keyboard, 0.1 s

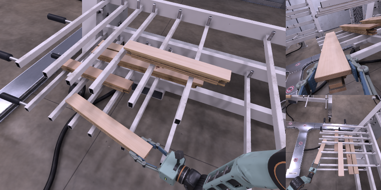R 37 705 331, -79 19 58, 59 0 81, 66. Camera 744, 5 75 66, 100 -7 0

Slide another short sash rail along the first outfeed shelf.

> z28
